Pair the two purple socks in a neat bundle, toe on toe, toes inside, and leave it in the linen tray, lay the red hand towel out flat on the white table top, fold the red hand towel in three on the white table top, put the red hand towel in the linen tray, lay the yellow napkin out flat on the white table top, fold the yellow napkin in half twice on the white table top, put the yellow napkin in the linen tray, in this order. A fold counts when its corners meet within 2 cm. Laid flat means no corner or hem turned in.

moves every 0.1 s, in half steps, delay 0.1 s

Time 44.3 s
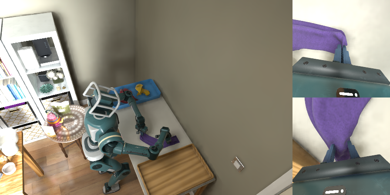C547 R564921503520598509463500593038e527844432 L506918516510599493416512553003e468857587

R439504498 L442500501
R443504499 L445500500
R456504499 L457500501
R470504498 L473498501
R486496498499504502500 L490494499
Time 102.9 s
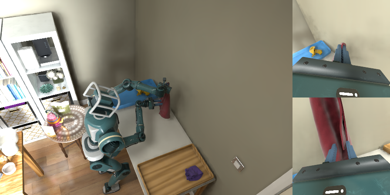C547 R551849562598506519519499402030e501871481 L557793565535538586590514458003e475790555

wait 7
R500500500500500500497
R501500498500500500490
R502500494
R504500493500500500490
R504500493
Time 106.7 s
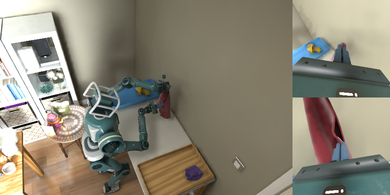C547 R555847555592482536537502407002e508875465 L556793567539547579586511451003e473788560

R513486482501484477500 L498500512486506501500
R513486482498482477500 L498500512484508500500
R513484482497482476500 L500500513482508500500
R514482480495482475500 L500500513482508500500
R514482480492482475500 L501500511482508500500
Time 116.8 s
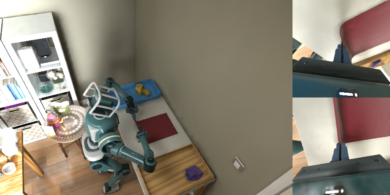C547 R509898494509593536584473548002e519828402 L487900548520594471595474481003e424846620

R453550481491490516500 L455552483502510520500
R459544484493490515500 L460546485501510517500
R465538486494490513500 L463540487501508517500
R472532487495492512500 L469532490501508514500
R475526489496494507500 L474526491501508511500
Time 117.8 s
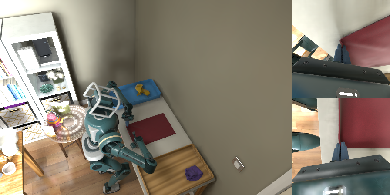C547 R492917487486595528580494560002e520837404 L469918541491595471594499467003e428854617

R493508496 L491510498500502506500
L494508500
hold
hold
R500500500499500502514 L497506503502500501514
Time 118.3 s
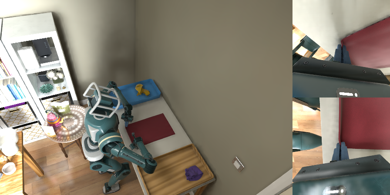C547 R490919486484595527579496561002e520838404 L467920540488595471594501465003e428855616

R498500499500500500508 L496506502502500501508
R497498497 L496502502e500492500
R495498496500500500508 L496498499500500500508
R495498496 L496498502
R494500498500500500509 L495498503500500500513
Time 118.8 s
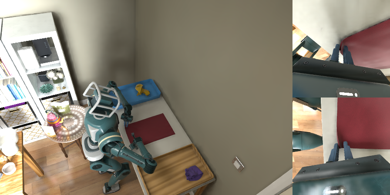C547 R489919486484595527579496561020e520838404 L466920541488595472594502465018e428854616

R494498498 L496496502
R497496497500500500505 L496496502500500500504
R501490498 L499490502
R504484498500500500504 L502484504500502500504
R506478500500502500500 L505476504500504500500
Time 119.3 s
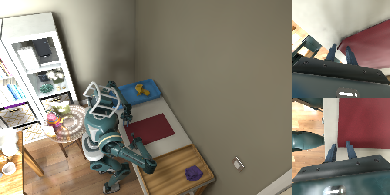C547 R489917485484595527579496561034e520837403 L465919541488595472594502465034e427854617

R507470501500504500504 L506470505500504500504
R510466503 L506468505500504500500
R510468503500504500500 L509468505500506500500
R513476503500504500500 L509474505500508500500
R513484503500506500500 L510482506500508500500
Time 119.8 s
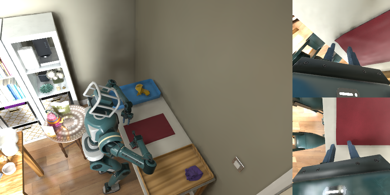C547 R491909485485595527581496559039e519833401 L467911543487595472592502461039e427850618

R516492506500506500500 L513492506500508500500
R519496508500506500505 L516498509500508500505
R524500512499508502500 L522500511503512500500
R525500513500510503500 L525500513505516497500
R532500514502512501497 L531500516507518495500
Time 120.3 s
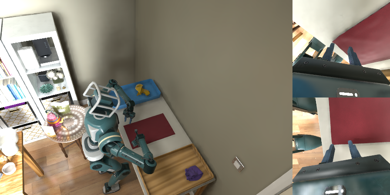C547 R496908488486595528584496554044e519832401 L472909545485596475588502453044e430849617

R537500515502514501500 L537500518507520495500
R543500518502516501500 L541500519507524495500
R546502520502516501500e507494511 L546500520506524492503
R549500523502516501500 L547500522508526491500
R553500524502518501500 L552500523509528489496e532488490
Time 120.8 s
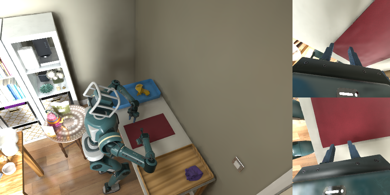C547 R507908492489594531591497542041e520832403 L482909550486598484577501436047e437849615

R557500525503520503500 L555500525509530489500
R558500528503520503505 L557500525509532489500
R558500528502520501500 L558502528508532488500
R561500528502522501500 L561502528507532485500
R563500527503522503497 L562500529507534485500
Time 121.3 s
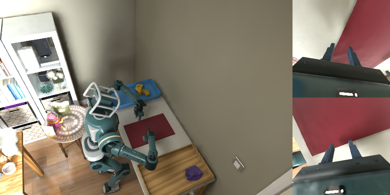C547 R522908499493594534597499525046e522832408 L497909557493600494555499417042e445847612

R565500529503522503500e509502526 L562500529507534485500
R565500529503522503500 L565500529506534484504
R565502529504522501500 L565500529504534483500
R566502527504520501500 L565500529503534484497
R566500530504520501500 L566498530501534483500
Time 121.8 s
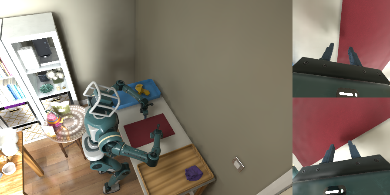C547 R540908506498592538600501505043e524834414 L514910565506600500526498404046e450845609

R565500529503522500500 L564500530501532483500
R565500529503520500504e509502536 L562502529501532483500
R563498527504518501500 L561502528500530484500
R563498527504518501497 L559500526499530486500
R559500526503518500500 L556500526499528486500
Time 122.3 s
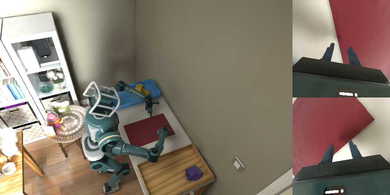C547 R557908513503591541599503487047e527836423 L531910573519598497497497400043e453845608

R557500525503518500500 L557500525496526486500
R553500524503516500500 L553500524498524487500
R552500523503514500500 L552498523498522487500
R546500520503512500500 L547498519496520489500
R544500519502510501500 L544500519496518492500
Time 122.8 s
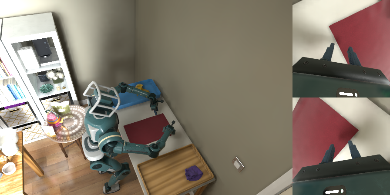C547 R572908520509590542596504473044e528838434 L545909579529595488474496404043e457846604

R541502516500508500500 L540502518498514493500
R537500515501508498500 L537502515500512494500
R531500513501506498500 L531502513498508496500
R528502510 L528500510500504497500
R523506509 L523506509
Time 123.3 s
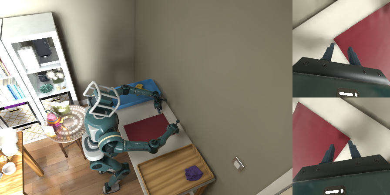C547 R581908524511590542594504466044e527841443 L555910583532593483463495407043e463848598

R519512508 L519512508
R518520507 L518520507500500500500
R518526507 L518526507
R516530506 L516528506
R513528503 L513528506
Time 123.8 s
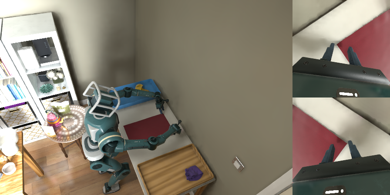C547 R587913526511590542594504466044e525845452 L560915585532593483463496407043e469849591

R507522504 L510522503
R506516502 L506516502
R503508503
L502502501
hold
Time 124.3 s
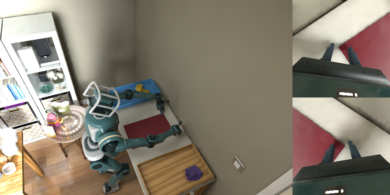C547 R588917526511590542594504466044e523848459 L562919586532593483463496407043e472851585

hold
hold
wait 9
R502504501 L501504498
R502508501 L501510498
R502512501 L501514498
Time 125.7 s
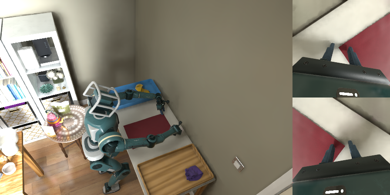C547 R588918526511590542594504466044e523849460 L562919586532593483463496407043e472851585

R503512500 L501514498
R502512501 L503512497
R502510501500502500495 L501510498500500500495
R499506502 L500506497
R496504502502500501491 L498504496500500500494
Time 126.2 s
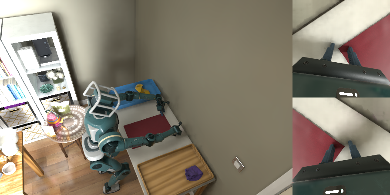C547 R589920526511590542594504466041e521850464 L562922585532593483463496407038e474852582

R495504503 L497504495499502502500
R493506502500498503495 L498504496497502500495
R492504504 L498504493
R493506502500498503494 L497504495499500502494
R493504502500498503500 L496504492497500503500
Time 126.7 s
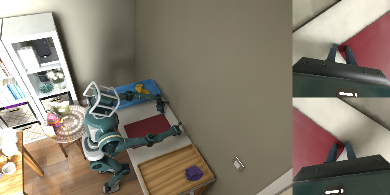C547 R587920527510590543594506467027e521851463 L562922584532593481462494408027e473852583

R494506500500498503494 L497504495496502502494
R493504502502498504500 L498504493496502502500
R493504502500498506495e500504503 L497504495496502502495
R490506502500498506500 L496504492495502503500
R493506502500498506497 L497504495495502503497
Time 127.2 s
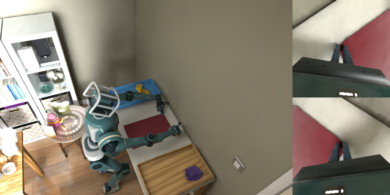C547 R586920528506589545594509468010e521851463 L561922582530593478461491408010e473853583

R492504501 L498504493
R492504501499498502497 L497504495499500502497
R494504500
R497504500500500500504 L497504500502500501504
hold
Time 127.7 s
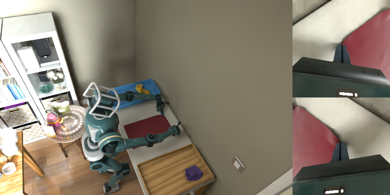C547 R584920529504589545595512470002e521851462 L561922580529592475460488409003e473853583

R500506497500500500495 L499504502500500500495
hold
hold
hold
hold
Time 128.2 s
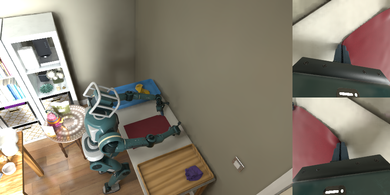C547 R584920529504589546595512470002e522851461 L561922580529592475460488409003e473854583

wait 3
R498498499497496500500 L497496500502504501500
R497488497497494500500 L496488499502506501500
R495478496500490500500 L494478498500510500500
R494472495500490500500 L493472499500510500500
R490470497500488500500 L491470498500512500500
R491470498500488500500 L490472497500512500500
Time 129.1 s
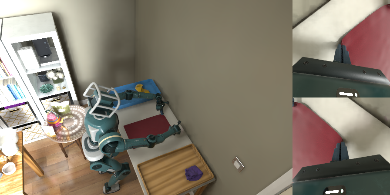C547 R583916528501589545596511475002e523849459 L559918580527593474455488412003e472852586

R494474498500490500500 L494474498500510500500
R494480498502492501500 L495478496500508500500
R497488497 L497488497
R498496499500498500500
hold
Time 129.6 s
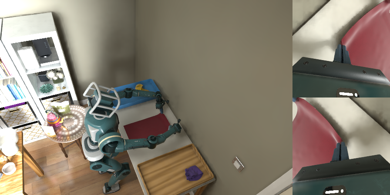C547 R581910527497589546598512483002e525846456 L558912579525593472448488415002e470850589

hold
R494490498498494499500 L494492495501506498500
R485480496498488496500 L485482493504512498500
R474468491498482493500 L475468489505520497500
R463462487499476492500 L468460486507526495500
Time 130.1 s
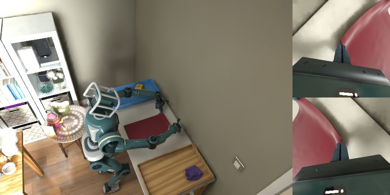C547 R580908527497590544599510487002e526844453 L556910579525593472445490417002e469849591

R460458485499472492500 L463460482507528495500
R459464484499472492500 L461464481507528495500
R460470485499474492500 L461470481505526494500
R462476483501476493500 L462476483505524494500
R460478485500478494500 L462480483505524494500
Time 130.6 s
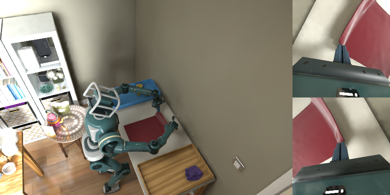C547 R570899524495590543600501509002e528838439 L547900574523593472426498432002e461846601

R459482484501478493500 L460482482505524494500
R460486482501478493500 L460486482504522495500
R460492482501478493500 L457490482502522494500e471492522
R457498482501476493500 L456498481502524494500
R455506483502476494500 L456504481504524493500
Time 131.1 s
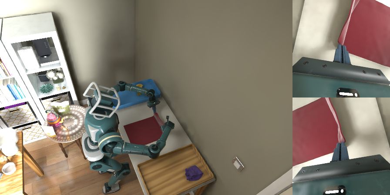C547 R559894519492590542596495529002e528835429 L536896570523593472414506449002e453844608

R453514478502478494500 L454514480504522493500
R453516478504478493500 L453516478502522494500
R456516481504478493500 L454518480501524493500
R457520482504476493500 L456520481502524491500
R459524481505476494500 L459524481502524491500
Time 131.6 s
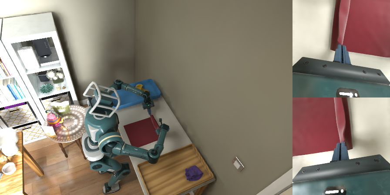C547 R547897514490590543587487547002e526836420 L524899564523592469406513468002e444846613

R463524482505478494500 L460524482501522493500
R465528483504478495500 L463528485501522493500
R463530485504478495500 L465530486501524493500
R468532486505478494500 L468532486499524492500
R470532485505476494500 L468534486499524492500
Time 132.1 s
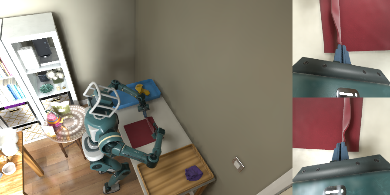C547 R536904510486589544575480564002e524840414 L514906560523591466403521488002e436849615

R470534485505474494500 L469534487499524492500
R472536484508474494500 L469534490499526492500
R472536487508474494500 L471534491498528490500
R473534488508474494500 L472532490498528490500
R479528490507478495500 L478526492498522493500
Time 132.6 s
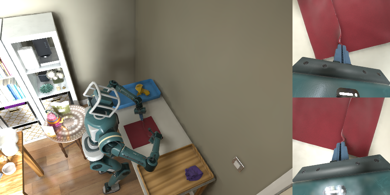C547 R528913506481587545557472577002e521845410 L506915557522589459405529511002e430852616

R486518491504484498500 L485518496498514496500
L494510498500508497500
R498502499
L500500500
hold
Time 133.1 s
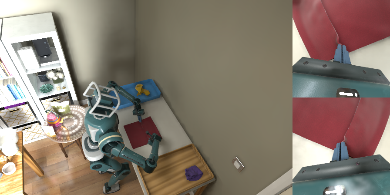C547 R525917504477586546547469582002e520847409 L503919555521587456408533522002e428854616

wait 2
R497500500 L496500499
R496500499e501494498 L494500498
R493500496 L490500497
R491498495 L488500495
R490500497 L488500495
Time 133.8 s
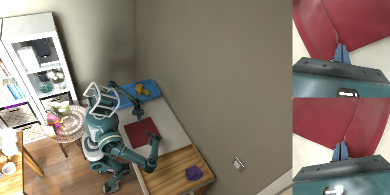C547 R523917504477586546547469582002e520847409 L501919555521587456408533522002e427854617

R491500498 L493500496
hold
L498500499
hold
hold
R500500497497498500515 L497500500502502504515
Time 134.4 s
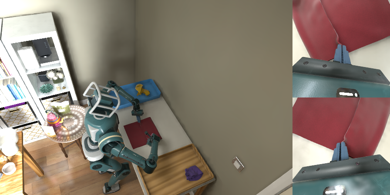C547 R522917504477586546547469582002e520846408 L500919554521587456408533522002e426854617

R497500495492496504518 L496500502502504510518
R496500492486492507500 L492500504506506515500
R496500489481490507518 L489500504509508518512
R496500486481490507500 L488500505507508519500e528488495
R494500485484492507504 L485500506506508518504
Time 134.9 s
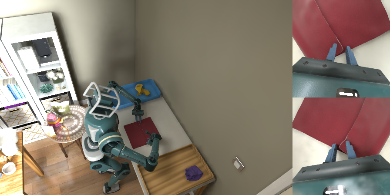C547 R521917502471589535544480588030e522846411 L498919555508591459406521527030e430853616

R493500481485494506500 L482500509506506515500
R491500479489494504503 L481500507505506512503
R491500479492496504500 L481500507504504508500
R493500481493496502503 L481498507502502507504
R496488486494498500500 L484488507503502505500
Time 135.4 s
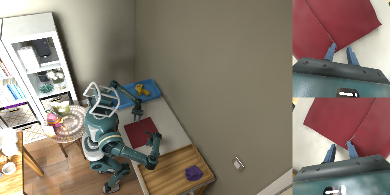C547 R519917497466591523540492591039e523844413 L493919557496593463406509533040e433851616

R498476490496498502503 L489476507
R498468493 L493470502
R497470495 L493472499500500503503
R488482495 L488482495
R480494493 L482492490499500502500
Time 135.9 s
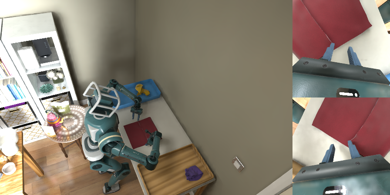C547 R518911494465591521539494592042e523841411 L490913558493593464406506533043e432849617

R468500491 L472500484
R459502489500500500504 L461502478497500500500
R452502486 L454502471
R446502483e493494484 L451502469496500502500
R442504482500500500497 L449502467
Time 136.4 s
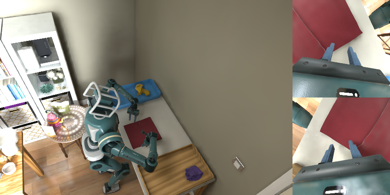C547 R508911491465591521538494592046e521841408 L481913552493592463406506533043e428849618

R443502483 L448502469496500502500
R445504482 L449504470
R449504483 L454504471497500500500
R456506487 L460504476
R467506490 L469506484499500502500
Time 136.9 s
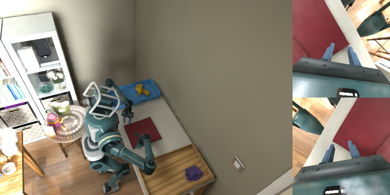C547 R494912487465591521539494592043e519841403 L467914544492591460406507533043e422849619

R475512492 L475512489
R480516493 L481516492
R485518496 L485518493
R491516495 L490518497
R494512498 L494510498
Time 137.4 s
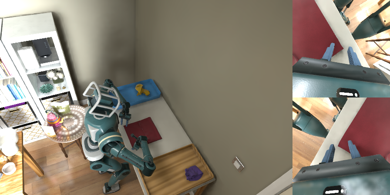C547 R488916485465591521539494592043e518843402 L462917541492591460406506533043e419851619

R498504499
L500500500
hold
L500502500
R502504501 L500504500
R502510501 L500510497
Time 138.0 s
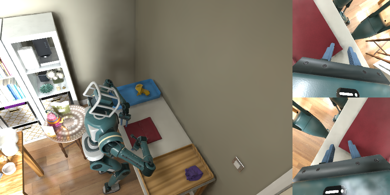C547 R488917485465591521538494592043e518844402 L461918541492591460406506533043e419851619

R500516500 L500514497
R500516500 L500514497
R500514500 L500512500
R500512500500500500495 L500510500500500500495
R502506501 L503506500
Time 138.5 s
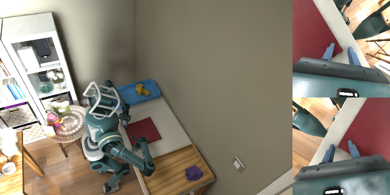C547 R488920485465591521538494592043e518845402 L461922541492591460406506533043e419853618

R502504504500500500489 L505504497498500499490
R502504504500502500500 L507504498
R502504504500502500495 L505502497500498497494
R503504505 L507502498
R502504504501500498494 L505504497498498499495
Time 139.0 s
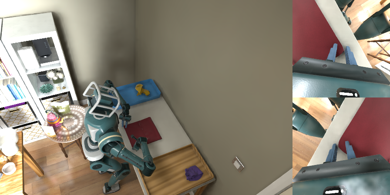C547 R488920486465591522539493592027e518846403 L463922540494591459406508533026e420853618

R503504505504502498500 L507502498
R502504504503502500494 L505502497500498497494
R503504505503502500500 L507504498498498496500
R503504505503502500495e502496501 L504504498498498496495
R503504505504504498500 L507502498498498496500
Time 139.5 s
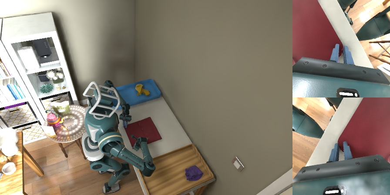C547 R489920488466591526540489591011e517846402 L465922540497590457406511531011e419854618

R503504505504504498497 L505502497498498496497
R503504505 L507502498
R503504505500500500497 L504502498500500500497
L504502498
R502504501498500499503 L503502500500500500504
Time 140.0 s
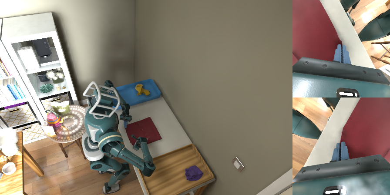C547 R490920489467590528541487590004e518846403 L466922539499590457406514530003e419854618

hold
L500504500500500500495
hold
hold
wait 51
R503496500500504500500 L502496501502496501500
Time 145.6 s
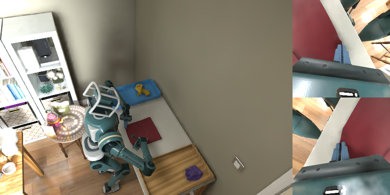C547 R490920490468590528541487590005e518846403 L466922539500590456406514530003e419854618

R506488502500506500500 L506488502502492501500
R507478504500510500500 L507478504500490500500
R507472501500510500500 L507472504500490500500
R507470501500512500500 L506470502500488500500
R507472504500512500500 L506470502500488500500
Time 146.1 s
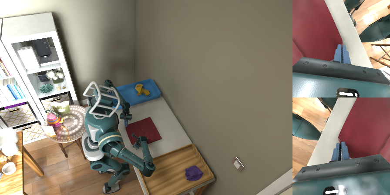C547 R491915490470590530547487587005e517844401 L468917540502590457404514523003e419852619

R507474504500510500500 L507474504500490500500
R507480504500508500500 L506480502500492500500e502486504
R504490501 L504490501
R500496500 L502496501
hold
